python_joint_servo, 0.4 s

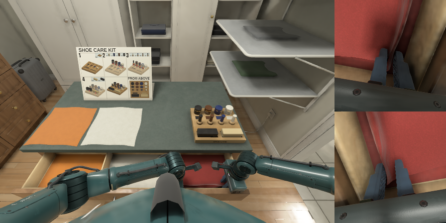R joints 40 54 -87 99 56 -54 -38, 337 -251 748, 0 10 -99, 100 1 0, 17. L joints 35 8 -81 80 38 -75 -19, 333 -46 747, 0 -10 -99, -100 0 0, 11. Torso joints 494. Base. Head 0 45. Camera 110 0 1425, 71 0 -71, 0 -100 0
right.servo_j([0.704, 0.944, -1.524, 1.723, 0.978, -0.950, -0.664])
right.gripper.move(0.017)
left.servo_j([0.609, 0.135, -1.406, 1.392, 0.662, -1.310, -0.324])
left.gripper.move(0.011)
torso.move(0.494)
base.move(0.000, 0.000, 0.000)
head.move(0.002, 0.786)

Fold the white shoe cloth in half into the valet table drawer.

right.servo_j([0.707, 0.949, -1.522, 1.732, 0.979, -0.956, -0.662])
right.gripper.move(0.011)
left.servo_j([0.613, 0.137, -1.404, 1.404, 0.665, -1.319, -0.322])
